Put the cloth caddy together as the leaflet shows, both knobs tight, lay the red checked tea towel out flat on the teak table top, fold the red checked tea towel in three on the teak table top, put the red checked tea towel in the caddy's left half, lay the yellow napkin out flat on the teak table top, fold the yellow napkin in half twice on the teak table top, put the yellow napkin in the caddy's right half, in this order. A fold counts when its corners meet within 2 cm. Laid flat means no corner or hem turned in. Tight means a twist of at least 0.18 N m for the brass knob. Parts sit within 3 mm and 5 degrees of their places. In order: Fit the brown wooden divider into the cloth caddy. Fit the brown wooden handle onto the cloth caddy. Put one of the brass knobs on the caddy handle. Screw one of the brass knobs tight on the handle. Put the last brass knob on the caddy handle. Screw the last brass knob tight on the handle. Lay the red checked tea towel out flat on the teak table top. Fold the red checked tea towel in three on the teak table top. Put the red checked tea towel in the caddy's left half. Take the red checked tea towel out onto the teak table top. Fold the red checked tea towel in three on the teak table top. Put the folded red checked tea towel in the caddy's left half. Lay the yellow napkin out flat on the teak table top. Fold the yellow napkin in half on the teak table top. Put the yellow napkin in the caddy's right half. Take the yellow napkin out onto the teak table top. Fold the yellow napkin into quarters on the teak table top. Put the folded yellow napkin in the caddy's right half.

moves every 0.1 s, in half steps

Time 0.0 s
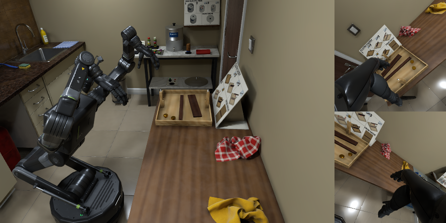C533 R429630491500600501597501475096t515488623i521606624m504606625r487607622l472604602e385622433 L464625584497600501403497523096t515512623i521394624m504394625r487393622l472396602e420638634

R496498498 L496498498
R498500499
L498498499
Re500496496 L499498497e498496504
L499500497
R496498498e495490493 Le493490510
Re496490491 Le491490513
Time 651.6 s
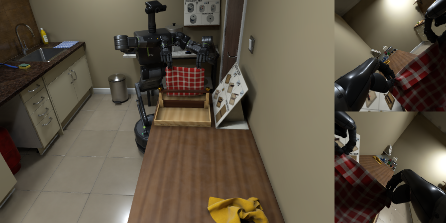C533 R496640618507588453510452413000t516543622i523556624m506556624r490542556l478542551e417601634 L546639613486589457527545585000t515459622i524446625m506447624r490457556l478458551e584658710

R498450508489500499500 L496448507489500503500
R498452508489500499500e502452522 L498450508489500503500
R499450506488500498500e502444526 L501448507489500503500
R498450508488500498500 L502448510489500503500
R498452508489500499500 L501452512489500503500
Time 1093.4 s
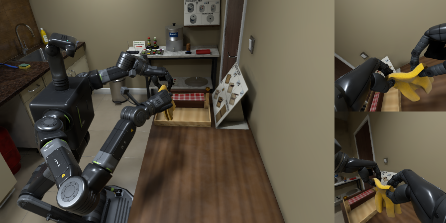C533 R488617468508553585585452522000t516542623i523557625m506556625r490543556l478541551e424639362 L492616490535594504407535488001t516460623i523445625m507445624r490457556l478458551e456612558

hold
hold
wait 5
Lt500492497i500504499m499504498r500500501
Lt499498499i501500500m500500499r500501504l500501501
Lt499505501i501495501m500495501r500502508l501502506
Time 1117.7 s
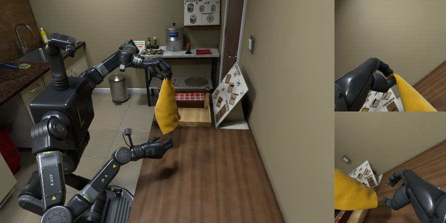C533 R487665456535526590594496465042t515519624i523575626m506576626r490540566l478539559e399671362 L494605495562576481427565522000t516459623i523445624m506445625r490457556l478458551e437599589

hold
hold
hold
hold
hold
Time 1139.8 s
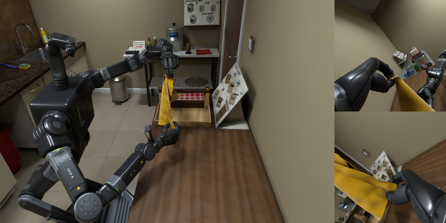C533 R496663482505507600600500495006t515537624i524558625m507557625r490541562l479539556e420673375 L496603497512576437485564575000t515459623i523445624m506445625r490457556l478458551e440622592

hold
Rr500500502
Rt500499500l500500501
R498498499
R498498495
R498498490l501500501
R498498490r500500501
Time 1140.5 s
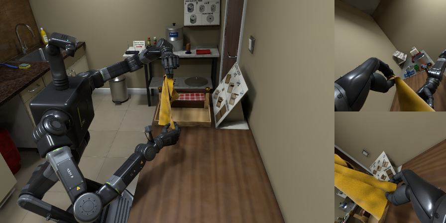C533 R496663481505507600600500495007t515536624i524558625m507557625r490541564l478539558e420672374 L497603497512576437485565575000t515459623i523445624m506445625r490457556l478458551e440622592

R498498490
R497498489
R498498490
hold
hold
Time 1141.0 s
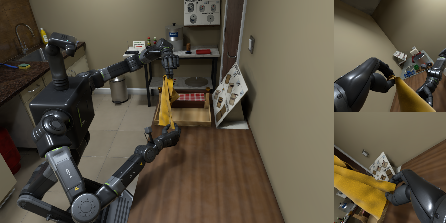C533 R496663479505507600600500495007t515536624i524558625m507557625r490541565l479539559e419670372 L496603497512576437485564575000t515459623i523445624m506445625r490457556l478458551e440622592

hold
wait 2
R496496495i500501500
R497496492t500498501i500502500m500502501
R497496489t500496501i500504500m500505501r500499501l500500501
R497496489
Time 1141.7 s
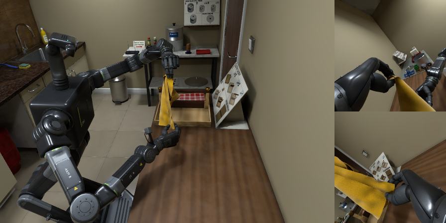C533 R496663477505507600600500495010t515534624i524560625m507558625r490541565l479539559e419669371 L496603497512576437485564575000t515459623i523445624m506445625r490457556l478458551e440622592

R496496491t500496500i500504500m500505500
R497496492t500498500i500501500m500502500
R498496490t500497500i500502500m500503500
R498494490
hold
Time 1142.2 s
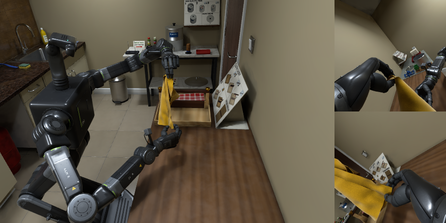C533 R496662475505507600600500495019t515530624i524564625m507564626r490540566l479539560e418667369 L497603497512576437485564575000t515459623i523445624m506445625r490457556l478458551e440622592

R496496498
R497498501499500502500
hold
hold
hold
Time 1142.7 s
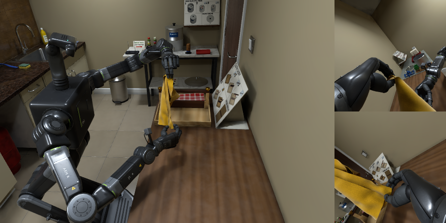C533 R496662475505507600600501495020t515529624i524564625m507565626r490540566l479539560e418667369 L496603497512576437485564575000t515459623i523445624m506445625r490457556l478458551e440622592

R498498499
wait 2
R498498504
R501498507501502498500
R502500510
R502500510
hold
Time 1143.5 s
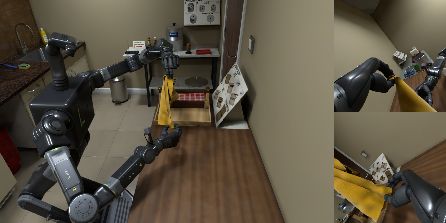C533 R497662476506507600600501494020t515529624i524564625m507565626r490540566l479539560e418669371 L496603497512576437485564575000t515459623i523445624m506445625r490457556l478458551e440622592

hold
hold
hold
R503498508500498500500
R505498516t500501500m500499500
R502496514i500499500
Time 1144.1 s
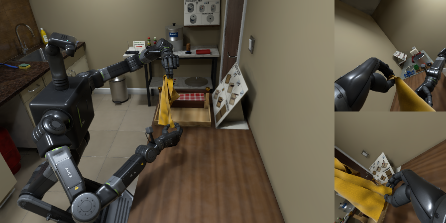C533 R497662478505507600600501495020t515529624i524564625m507564626r490540566l479539560e420669372 L496603497512576437485564575000t515459623i523445624m506445625r490457556l478458551e440622592

R496496507t500502500i500498500m500498500
R492498503t500505499i500499500m500498499
R492498503t501509498i499497499m499496498r500500497l500500498
hold
Rt500504499r500500497l501500497
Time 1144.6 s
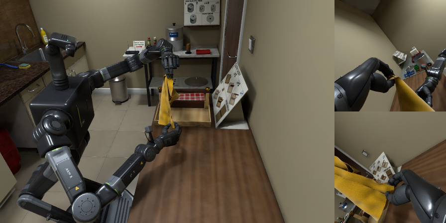C533 R497662479505507600600501495008t516538623i523561624m506560624r490540564l479539558e419671373 L496603497512576437485564575000t515459623i523445624m506445625r490457556l478458551e440622592

R497498501t500499500r500500497
Ri500501501m500501501l500500498
Rt500497501r500501498l500501498
Rl500501499
Rt500498501i501500500r500501501l500500501
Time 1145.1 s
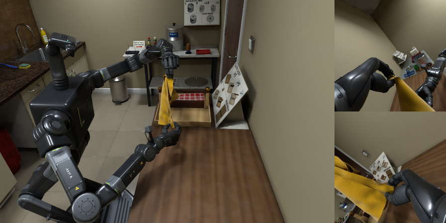C533 R496662479505507600600501495011t515535624i523562625m506561625r490540561l479540555e419671373 L496603497512576437485564575000t515459623i523445624m506445625r490457556l478458551e440622592

hold
Rr500500502l500499502
Rr500500502
Rl501500501
Rt500499500l501500501
Rr500500501
Rt500502499i500499500m500499500l500500501
R496498498t500507498i499497499m500497499r500500499l500500499
R495498497498500499500t501511496i499495498m500495498r500500497l500500498
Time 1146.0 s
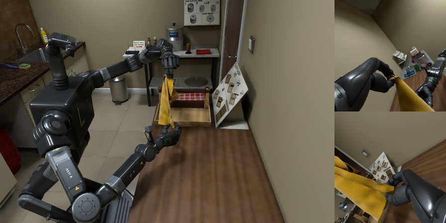C533 R496662479505507600600501495009t515536623i524560625m506560624r490541564l479539558e419671373 L496603497512576437485564575000t515459623i523445624m506445625r490457556l478458551e440622592

Rt501510497m500495498
Rr500500497l501501498
Ri500499500m500499500r500500497l501501498
Rl500501498
Ri500498500m500499500r500501497l500500498
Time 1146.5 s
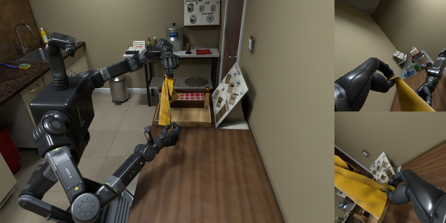C533 R496662479505508600600500495000t516544621i523557624m506556623r490541560l479540554e419670373 L496603497512576437485564575000t515459623i523445624m506445625r490457556l478458551e440622592

Rl500500498
Rt500503500m500498500r500501498l500501498
Ri499498500r499501498
Rl500501499
Rt500504499i499496499m500497499r499501499l500501499
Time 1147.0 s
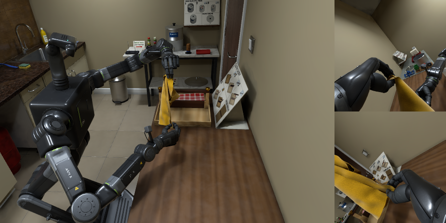C533 R496662479505508600600500495000t516544622i523557624m506555624r490542556l478542552e419670373 L496603497512576437485564575000t515459623i523445624m506445625r490457556l478458551e440622592

Rr500501499
Rt500505498i500496499
Rm500497499
hold
Rm500496499
Ri499496499
R499496493
R497490480t500506498
R495484470
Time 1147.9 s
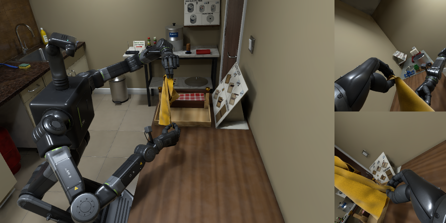C533 R496662477505508600600500495000t516544622i523556625m506554624r490543556l478542551e419669371 L497603497512576437485565575000t515459623i523445624m506445625r490457556l478458551e440622592

R494484468
R494484468i500496498m500496498
R494484468
R493482469502500501500
R493484469i499496499
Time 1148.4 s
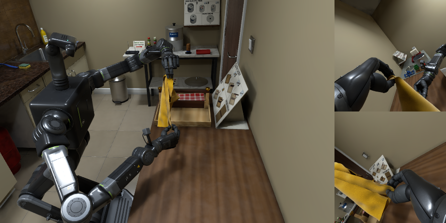C533 R495658469505507600600501495000t516544622i524555624m506554624r490543556l478542551e416661364 L496603497512576437485565575000t516459623i523445624m506445625r490457556l478458551e440622592

R494484468
R494486468
R495488475
R496492487
hold
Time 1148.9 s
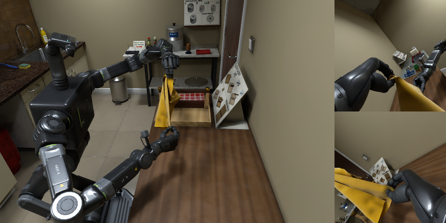C533 R495655463505507600600501495000t516544622i523555625m506554624r490543556l478542551e413653359 L496603497512576437485564575000t516459623i523445624m506445625r490457556l478458551e440622592

hold
hold
hold
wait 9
R495492493496500498500 L496502500
R493486483492502494500 L495508497498496499500
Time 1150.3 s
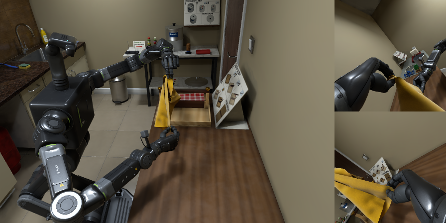C533 R494655462505508600600501495000t516544622i523555625m506554624r490543556l478542551e413652359 L496604497512576437485564575000t516459623i523445624m506445625r490457556l478458551e440622593

R489476469487504491500 L494512495498490499500
R485468459482506491500 L492516494498488499500
R486462450477506488500 L492518494499486497500
R483460446476508485500 L490524493498486499500
R482460448474508484500 L490524493498484499500
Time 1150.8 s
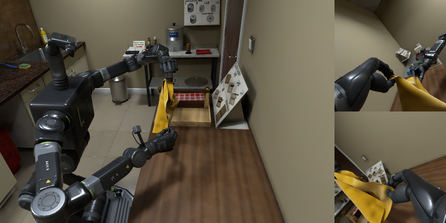C533 R492648451511522597599490491000t516544622i523555625m506554624r490543556l478542551e406640352 L496608495519575437478566572000t516459623i523445624m506445625r490457556l478458551e437623596

R482462452473508486500e459440479 L489524492496484498500
R484460458473506486500 L491522491496484498500e478488520
R485462463476506485500 L491524491498484499500
R487462468476508485500 L491520491498484499500
R488466476475508487500 L491524491498484499500
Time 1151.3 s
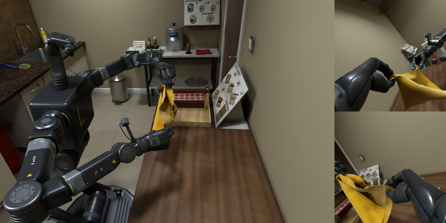C533 R489640440521541589596475488000t516544622i523555625m506554624r490543556l478542551e396628348 L494615493528574439469567567000t516459623i523445624m506445625r490457556l478458551e432620600

R490464486473506486500 L493522492496484500500
R491464491474504484500 L492520494494486503500
R494466499476502485500 L493520496489488512500
R496466503478500486500 L496518498485490519500
R497466505477498488500t501507498 L499518497483490525500
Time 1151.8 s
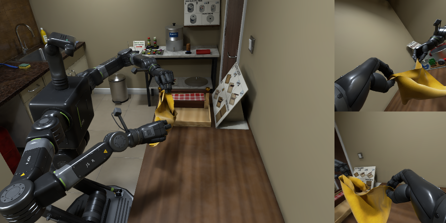C533 R488632437530555578592461492000t516544622i523555625m506554624r490543556l478542551e394626348 L493620491530572437456569558000t516459623i523445624m506445625r490457556l478458551e429615602

R497468505477496488500 L501518498483490525500
R497468505477496488500 L499518497481492524500
R496468503480498487500i499495498 L497518496480492526500
R495468504480498487500 L496518498482490527500
R495470504477496488500 L498516499482490527500
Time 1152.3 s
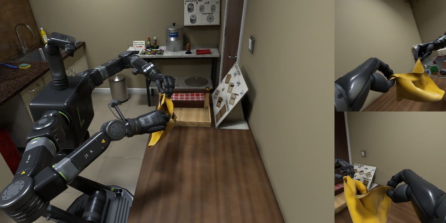C533 R488625437535565567587451502000t516544623i523555625m506554624r490543556l478542551e396624349 L493625490521567428438565543000t516459623i523445624m506445625r490457556l478458551e429620603

R495470506477496488500 L500516500480490526500
R494470503477498488500 L501516498480490526500
R494470503480498487500 L498518499481490524500
R495470506480496487500t501507497 L496518498483490525500
R495470506477496488500 L496518498483490525500
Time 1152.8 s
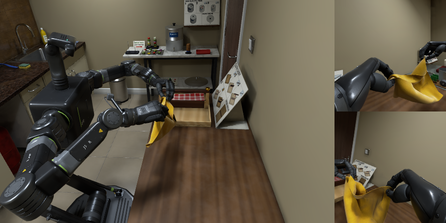C533 R487619438541573555581444514000t516544623i523555625m506554624r490543556l478542551e399621350 L493630489513558420421556527000t516459623i523445624m506445625r490457556l478458551e430634602

R495470504477498488500 L498518499481490524500
R495472504477498488500 L496520498481490524500
R495472506478496486500 L497520496481490524500
R493470505478496486500 L498520495483490525500
R493470505480498487500 L498522495482490527500
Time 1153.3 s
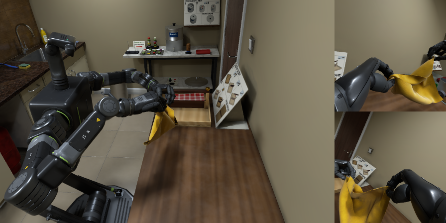C533 R486612438548578541574439528000t516544623i523555625m506554624r490543556l478542551e403618351 L492635488510547412409541512000t516459623i523445624m506445625r490457556l478458551e430647600

R493470505479498489500 L497522494482492527500
R495470506479498489500 L496524491481492524500
R496468512485504494500 L496526487479496523500
R498468517491510500500 L496530482477502522500
R499470529495514504500 L496530478475506521500
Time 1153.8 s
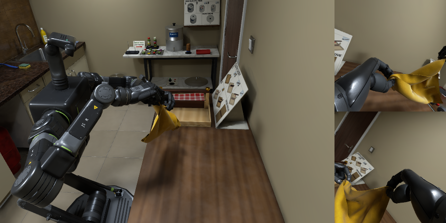C533 R486605440553580529571440535000t516544623i523555625m506554624r490543556l478542551e408613354 L492642485505532405402522502000t516459623i523445624m506445625r490457556l478458551e429658596

R500472538497516505500 L494532472476508519500
R503470547497516505500 L494532463475508521500e503542472
R504470552497516505500e552446547 L494534459475508521500
R504470552497514505500 L493534458478506520500
R504472549498514504500 L493532462480506517500
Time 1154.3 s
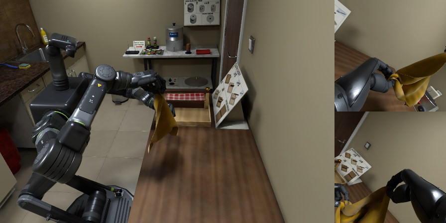C533 R487598450552583520578444527000t516544623i523555625m506554624r490543556l478542551e420602364 L490650475495512401400505506000t516459623i523445624m506445625r490457556l478458551e429670588

R502478539499510502500 L492522471485504512500
R500484530499508502500 L493516478488504510500
R498490517 L495508488
hold
hold
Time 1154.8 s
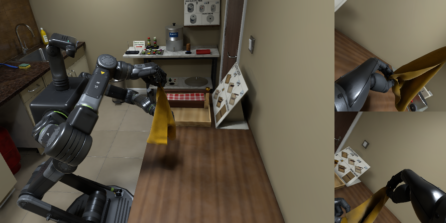C533 R487595457552584516581446523000t516544623i523555625m506554624r490543556l478542551e426596371 L489654470491503400400498509000t516459623i523445624m506445625r490457556l478458551e428675584

hold
hold
hold
hold
hold
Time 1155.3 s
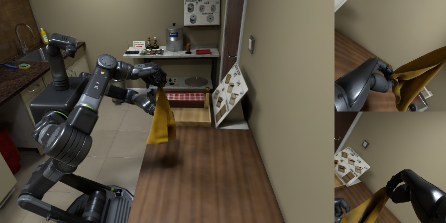C533 R487595456552584516581445523000t516544623i523555625m506554624r490543556l478542551e426596371 L489654470491503400400498509000t516459623i523445624m506445625r490457556l478458551e428675584

hold
hold
hold
hold
hold
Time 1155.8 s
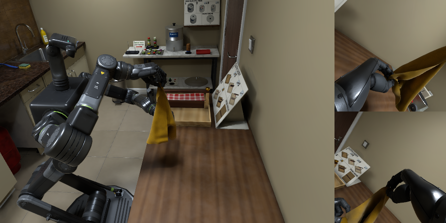C533 R487595456552584516581445523000t516544623i523555625m506554624r490543556l478542551e426596371 L489654470491503400400498509000t516459623i523445624m506445625r490457556l478458551e428675584

hold
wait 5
Lt501492497i500504499m500505498
Lt500498499i500499500m500500499r500501502l501501502
Lt500507501i501493501m500494500r500501505l500501503
Lt499511501i500491501m500491500r500502509l500501505
